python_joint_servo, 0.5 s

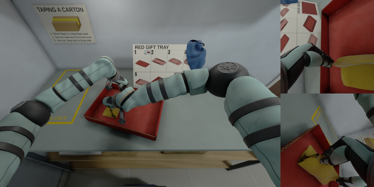R joints 104 24 -97 93 50 -39 59, 505 148 863, 35 6 -93, 28 94 17, 0, tips 12 29 106, 18 40 105, 2 42 107. L joints 73 38 -48 78 91 -87 4, 621 115 863, 8 29 -95, -45 87 22, 0, tips 9 -39 104, 20 -43 106, 3 -39 104. Torso joints 193. Base. Head 0 36. Camera 181 1 1311, 68 0 -73, 0 -100 0
right.servo_j([1.811, 0.419, -1.701, 1.631, 0.870, -0.682, 1.024])
right.gripper.move(0.000)
right.move_thumb(0.012, 0.029, 0.106)
right.move_index(0.018, 0.040, 0.105)
right.move_middle(0.002, 0.042, 0.107)
left.servo_j([1.267, 0.670, -0.835, 1.361, 1.585, -1.520, 0.078])
left.gripper.move(0.000)
left.move_thumb(0.009, -0.039, 0.104)
left.move_index(0.020, -0.043, 0.106)
left.move_middle(0.003, -0.039, 0.104)
torso.move(0.193)
base.move(0.000, 0.000, 0.000)
head.move(0.001, 0.629)

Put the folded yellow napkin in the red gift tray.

right.servo_j([1.671, 0.498, -1.669, 1.711, 0.704, -0.680, 1.054])
right.move_thumb(0.015, 0.054, 0.096)
right.move_index(0.016, 0.029, 0.100)
right.move_middle(0.004, 0.032, 0.102)
left.servo_j([1.256, 0.591, -0.891, 1.348, 1.477, -1.488, 0.126])
left.move_thumb(0.015, -0.059, 0.096)
left.move_index(0.016, -0.027, 0.099)
left.move_middle(0.004, -0.036, 0.101)
head.move(0.003, 0.631)
